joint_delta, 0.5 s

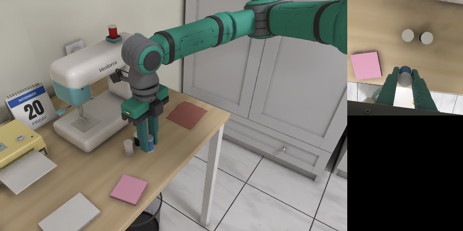R joints 1 75 -99 120 -108 90 -104, 315 387 84, 0 0 -100, 70 -72 0, 27. Camera -254 407 634, 77 -12 -62, -15 -99 1

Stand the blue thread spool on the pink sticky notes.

R369472508470480509600487
